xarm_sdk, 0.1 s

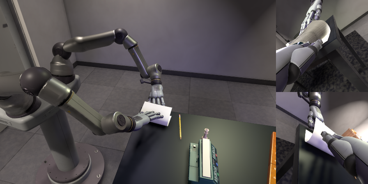R 646 -58 756, 15 20 -97, 35 91 24, 33, tips 61 114 82, 33 158 106, 6 170 111, -22 160 106. L 641 185 699, 16 -28 -95, -35 88 -32, 34, tips 61 -114 82, 33 -159 105, 5 -170 111, -22 -160 106. Camera 863 -673 1442, -30 77 -57, 94 35 -2
right.set_servo_cartesian([645.5, -58.5, 755.9, 166.0, 3.9, 157.9])
right.set_gripper_position(267)
right.move_thumb(61.2, 114.4, 81.8)
right.move_index(33.4, 158.4, 105.6)
right.move_middle(5.5, 169.7, 111.3)
right.move_ring(-22.2, 160.1, 105.8)
left.set_servo_cartesian([640.8, 184.6, 699.5, -161.1, 2.7, -157.5])
left.set_gripper_position(273)
left.move_thumb(60.6, -114.0, 81.7)
left.move_index(33.5, -158.6, 105.3)
left.move_middle(5.5, -170.3, 110.6)
left.move_ring(-22.2, -160.3, 106.1)

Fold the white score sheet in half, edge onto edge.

right.set_servo_cartesian([646.1, -57.1, 751.7, 165.9, 4.0, 157.9])
right.move_thumb(60.8, 114.6, 81.8)
right.move_index(33.1, 158.2, 105.9)
right.move_ring(-22.2, 159.8, 106.3)
left.set_servo_cartesian([639.4, 184.8, 693.5, -163.3, 2.5, -157.5])
left.set_gripper_position(151)
left.move_thumb(60.9, -114.5, 81.4)
left.move_index(32.5, -153.7, 111.0)
left.move_middle(5.5, -163.2, 118.6)
left.move_ring(-22.3, -160.2, 106.3)
